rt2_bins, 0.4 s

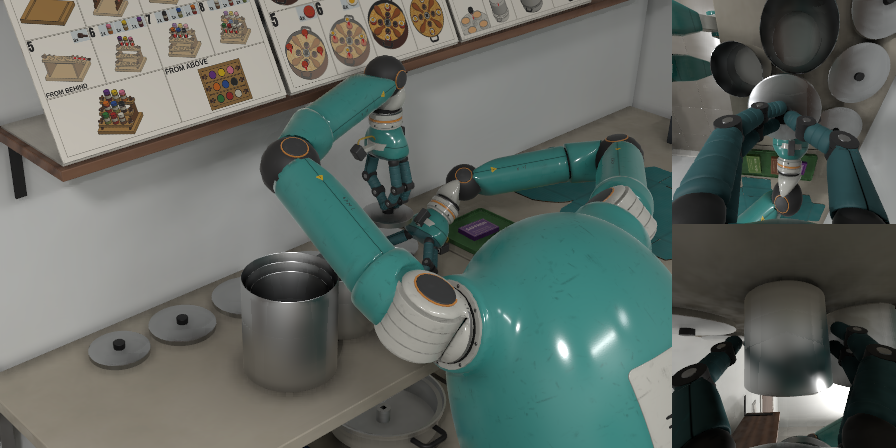R 476 -119 49, 0 82 -57, -100 0 0, 97, tips 0 -56 145, 12 59 147, -12 57 147. L 459 -76 227, -6 -1 -100, 100 0 -6, 0, tips 0 9 143, 12 -5 144, -12 -12 146. Base. Camera -751 1185 1110, 64 -60 -47, -68 -73 1

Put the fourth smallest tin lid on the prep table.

0 127 97 137 128 128 128 52 128 128 128 128 127 128 128 128 128 124 197 132 128 128 128 255 128 123 124 128 132 126 128 132 126 128 128 128
